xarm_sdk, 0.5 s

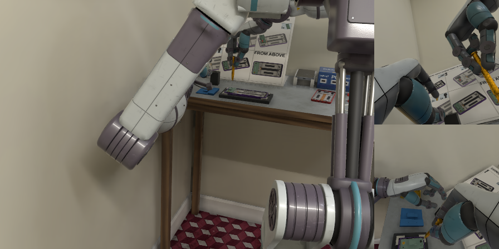R 638 247 941, -1 12 -99, 63 77 9, 0, tips 22 49 153, 25 66 154, 9 56 79. L 708 349 905, 88 -31 -36, -41 -10 -91, 12, tips 22 -35 154, 23 -82 155, 9 -54 92. Base. Camera -818 214 1254, 92 13 -37, 15 -99 3
right.set_servo_cartesian([638.4, 247.2, 940.8, 175.0, -4.5, 141.0])
right.set_gripper_position(0)
right.move_thumb(22.4, 49.2, 152.8)
right.move_index(25.3, 66.4, 154.2)
right.move_middle(8.8, 55.9, 78.8)
left.set_servo_cartesian([707.6, 348.9, 905.0, -111.8, -12.5, -104.5])
left.set_gripper_position(89)
left.move_thumb(21.5, -34.9, 153.5)
left.move_index(23.5, -81.7, 154.8)
left.move_middle(8.7, -53.9, 92.5)
base.move(0.0, 0.0, 0.0)

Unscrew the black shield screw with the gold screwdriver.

right.set_servo_cartesian([637.2, 247.5, 942.7, 175.0, -4.0, 114.8])
right.move_thumb(25.6, 64.8, 147.7)
right.move_index(27.8, 50.5, 148.0)
right.move_middle(8.8, 55.9, 79.3)
left.set_servo_cartesian([707.5, 348.9, 904.6, -111.8, -12.5, -104.5])
left.set_gripper_position(92)
left.move_thumb(21.7, -34.7, 153.6)
left.move_index(23.4, -81.8, 154.8)
left.move_middle(8.6, -54.2, 92.8)
base.move(0.0, 0.1, 0.0)
